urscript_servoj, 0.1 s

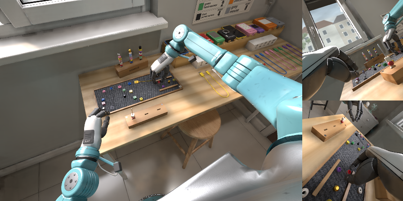R joints 63 39 -42 56 90 -83 -80, 575 -307 25, 0 0 -100, 13 99 0, 9, tips 15 29 125, 15 64 125, 6 44 74. L joints 12 16 -46 109 -59 -21 80, 485 -26 59, 64 -49 -59, -60 15 -78, 2, tips 15 -38 124, 21 -55 125, 4 -56 125. Torso joints 228. Base. Camera 166 -36 523, 52 -29 -80, -49 -87 0
servoj([1.0935, 0.6732, -0.7259, 0.9837, 1.5781, -1.4433, -1.4002]) # right
rq_move(230) # right
set_thumb([0.015, 0.029, 0.125]) # right
set_index([0.015, 0.064, 0.125]) # right
set_middle([0.006, 0.044, 0.074]) # right
servoj([0.2088, 0.2758, -0.8016, 1.9026, -1.0230, -0.3706, 1.4012]) # left
rq_move(249) # left
set_thumb([0.015, -0.038, 0.124]) # left
set_index([0.021, -0.055, 0.125]) # left
set_middle([0.004, -0.056, 0.125]) # left
set_torso([0.228])
set_base([0.000, 0.000, 0.0000])

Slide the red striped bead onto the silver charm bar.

servoj([1.0930, 0.6687, -0.7268, 0.9773, 1.5761, -1.4402, -1.4033]) # right
rq_move(231) # right
set_thumb([0.015, 0.030, 0.125]) # right
set_index([0.021, -0.056, 0.125]) # left
